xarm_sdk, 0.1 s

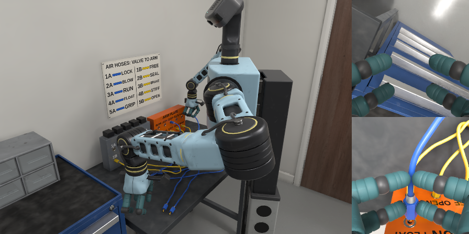R 249 -563 947, 2 -1 -100, 48 88 0, 1, tips 19 -7 109, 19 9 109, -19 13 109, -19 -12 108. L 294 370 1031, 0 0 -100, -1 100 0, 33, tips 19 25 110, 19 -25 110, -19 -25 110, -19 25 109. Base. Camera 84 919 1549, 17 -91 -37, -99 -17 -2
right.set_servo_cartesian([249.4, -563.2, 946.7, 179.8, 1.0, 151.5])
right.set_gripper_position(4)
right.move_thumb(18.6, -7.5, 109.4)
right.move_index(18.6, 9.3, 109.4)
right.move_middle(-18.6, 13.2, 108.5)
right.move_ring(-18.6, -12.1, 108.4)
left.set_servo_cartesian([294.5, 369.9, 1030.6, -179.7, 0.0, -179.6])
left.set_gripper_position(255)
left.move_thumb(18.6, 24.8, 109.7)
left.move_index(18.6, -24.9, 109.8)
left.move_middle(-18.6, -25.0, 109.6)
left.move_ring(-18.6, 25.1, 109.4)
base.move(0.0, 0.0, 0.0)

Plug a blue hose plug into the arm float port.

right.set_servo_cartesian([260.8, -570.6, 923.1, 180.3, 1.4, 151.9])
right.set_gripper_position(0)
right.move_thumb(18.6, -4.3, 107.4)
right.move_index(18.6, 5.0, 106.9)
right.move_middle(-18.6, 10.4, 107.1)
right.move_ring(-18.6, -9.9, 106.8)
left.set_servo_cartesian([294.2, 370.2, 1030.5, -179.7, -0.1, -179.6])
left.move_thumb(18.6, 25.0, 110.1)
left.move_index(18.6, -24.5, 110.1)
left.move_middle(-18.6, -25.4, 109.7)
left.move_ring(-18.6, 24.9, 109.5)
base.move(0.0, 0.1, 0.0)
